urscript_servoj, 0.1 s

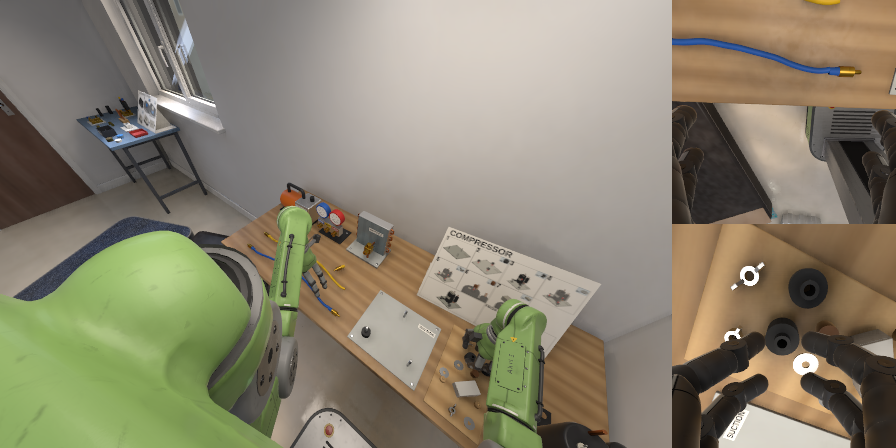R joints -6 -1 48 49 140 119 -61, 532 -151 52, 0 1 -100, -90 -44 0, 26, tips 19 -21 147, 18 21 146, -18 21 147, -18 -21 146. L joints 34 -41 90 63 60 -147 115, 360 389 181, 0 0 -100, 0 -100 0, 126, tips 18 74 147, 18 -74 147, -18 -74 147, -18 74 147. Torso joints 780. Base. Camera 98 50 825, 57 44 -69, 61 -79 0
servoj([-0.0975, -0.0178, 0.8462, 0.8599, 2.4441, 2.0798, -1.0628]) # right
rq_move(202) # right
set_thumb([0.019, -0.021, 0.147]) # right
set_index([0.018, 0.021, 0.146]) # right
set_middle([-0.018, 0.021, 0.147]) # right
set_ring([-0.018, -0.021, 0.146]) # right
servoj([0.6019, -0.7100, 1.5684, 1.1044, 1.0407, -2.5711, 2.0090]) # left
rq_move(0) # left
set_thumb([0.018, 0.074, 0.147]) # left
set_index([0.018, -0.074, 0.147]) # left
set_middle([-0.018, -0.074, 0.147]) # left
set_ring([-0.018, 0.074, 0.147]) # left
set_torso([0.780])
set_base([0.000, 0.000, 0.0000])

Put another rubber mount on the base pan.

servoj([-0.0846, -0.0067, 0.8317, 0.8577, 2.4460, 2.0646, -1.0353]) # right
set_thumb([0.019, -0.021, 0.146]) # right
set_index([0.018, 0.022, 0.146]) # right
set_ring([-0.018, -0.022, 0.146]) # right
servoj([0.6024, -0.7113, 1.5689, 1.1054, 1.0408, -2.5716, 2.0088]) # left
set_base([0.000, 0.000, 0.0001])
